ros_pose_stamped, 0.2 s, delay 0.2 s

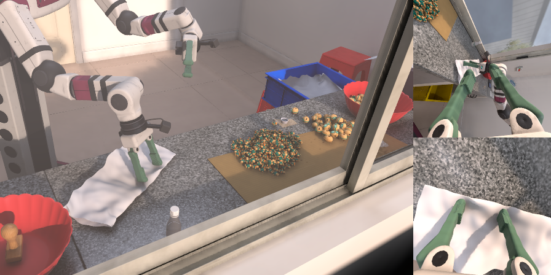R 557 -355 772, 33 -6 -94, -17 -99 0, 66. L 576 -59 949, 22 -95 -21, 5 -20 98, 30. Camera 845 -1125 1433, -15 82 -56, 97 23 8
right_pose: {position: {x: 0.5567, y: -0.3545, z: 0.7723}, orientation: {x: 0.982, y: -0.083, z: 0.168, w: 0.014}}
right_gripper: {position: 0.0659}
left_pose: {position: {x: 0.5756, y: -0.0590, z: 0.9490}, orientation: {x: 0.772, y: 0.089, z: 0.072, w: 0.625}}
left_gripper: {position: 0.0297}

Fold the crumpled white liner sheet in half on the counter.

right_pose: {position: {x: 0.5617, y: -0.3565, z: 0.7720}, orientation: {x: 0.967, y: -0.188, z: 0.171, w: 0.034}}
left_pose: {position: {x: 0.5759, y: -0.0592, z: 0.9486}, orientation: {x: 0.772, y: 0.089, z: 0.072, w: 0.625}}
